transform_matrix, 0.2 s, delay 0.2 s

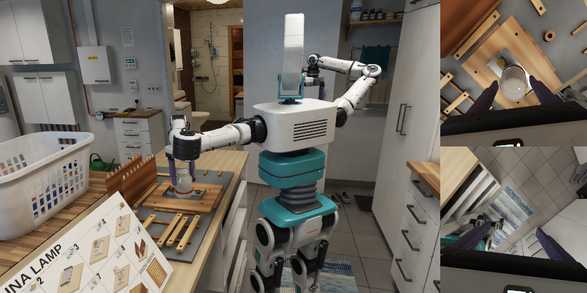R 349 -369 319, 0 0 -100, 0 -100 0, 128. L 208 457 108, 0 0 -100, 33 -94 0, 87. Base. Camera -895 761 647, 86 -38 -33, -42 -91 -3
right matrix: 1.000 0.000 0.000 0.349 0.000 -1.000 0.001 -0.369 0.000 -0.001 -1.000 0.319; gripper: 0.128
left matrix: 0.943 0.334 0.001 0.208 0.334 -0.943 0.001 0.457 0.001 0.000 -1.000 0.108; gripper: 0.087
base: 0.000 0.000 0.000

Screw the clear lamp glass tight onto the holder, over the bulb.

right matrix: 1.000 0.000 0.000 0.350 0.000 -1.000 0.001 -0.369 0.000 -0.001 -1.000 0.319
left matrix: 0.331 0.943 -0.001 0.208 0.943 -0.331 0.002 0.457 0.001 -0.002 -1.000 0.108
